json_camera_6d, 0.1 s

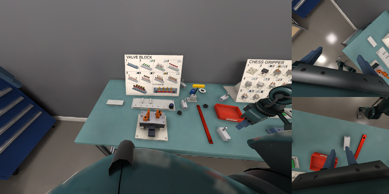R 463 137 466, 0 71 71, -94 23 -24, 32. L -460 -22 285, -12 53 84, 87 -36 35, 110. Base. Head -10 45. Camera 1396, 0 -71 -71
{"right": {"position": [0.463, 0.137, 0.466], "rotation": [0.333, 0.668, -0.666, -0.943, 0.234, -0.238], "gripper": 0.032}, "left": {"position": [-0.460, -0.022, 0.285], "rotation": [-0.483, -0.773, 0.411, 0.867, -0.355, 0.350], "gripper": 0.110}, "base": [0.000, 0.000, 0.000], "head": [-0.176, 0.785]}

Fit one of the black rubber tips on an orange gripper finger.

{"right": {"position": [0.515, 0.150, 0.460], "rotation": [0.188, 0.694, -0.695, -0.982, 0.131, -0.134], "gripper": 0.032}, "left": {"position": [-0.459, -0.022, 0.285], "rotation": [-0.483, -0.774, 0.411, 0.867, -0.355, 0.350], "gripper": 0.110}, "base": [0.000, 0.000, 0.000], "head": [-0.175, 0.785]}
